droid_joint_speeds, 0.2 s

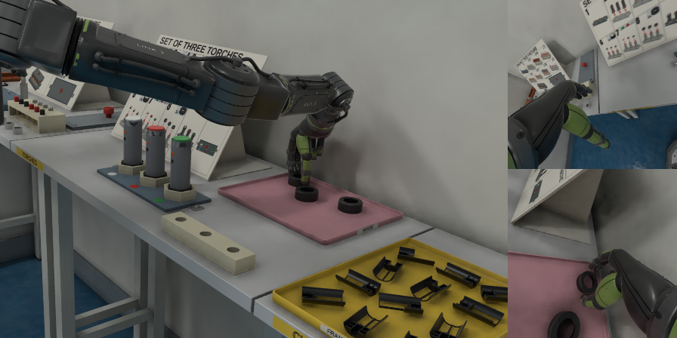R joints 67 46 -59 38 101 -64 -60, 613 -432 31, 0 0 -100, 77 64 0, 57, tips 15 11 124, 24 83 126, 7 83 125, -10 40 66, -21 39 60. L joints 87 67 -77 140 62 -86 72, 391 216 181, 0 -1 -100, -100 0 0, 96, tips 15 12 123, 21 -106 124, 4 -106 125, -13 -107 122, -28 -104 102. Torso joints 382. Base. Camera -523 -881 422, 85 42 -31, 46 -88 7

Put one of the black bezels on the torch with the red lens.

[-0.04, -0.04, 0.02, -0.07, 0.01, 0.03, -0.06, 0.54, 0.000, 0.045, 0.000, 0.000, -0.046, 0.000, 0.000, -0.046, 0.000, 0.000, 0.000, 0.000, 0.000, 0.000, 0.000, 0.00, 0.00, 0.00, 0.00, 0.00, 0.00, 0.00, 0.00, 0.000, 0.000, 0.000, 0.000, 0.000, 0.000, 0.000, 0.000, 0.000, 0.000, 0.000, 0.000, 0.000, 0.000, 0.000, 0.000, 0.000, 0.000, 0.00]
